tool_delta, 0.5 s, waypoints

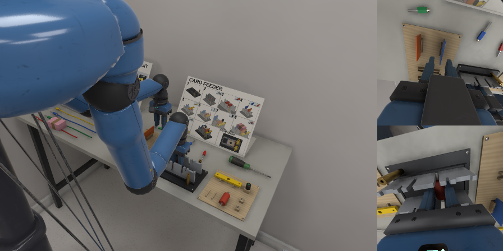R -8 806 870, -1 100 0, -86 -1 51, 26. L -96 738 1065, 0 100 0, 86 0 -51, 30. Base. Camera 855, 3 57 82, 100 -5 0

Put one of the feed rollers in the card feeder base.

R500499506500500500474 L501500500 B500500500
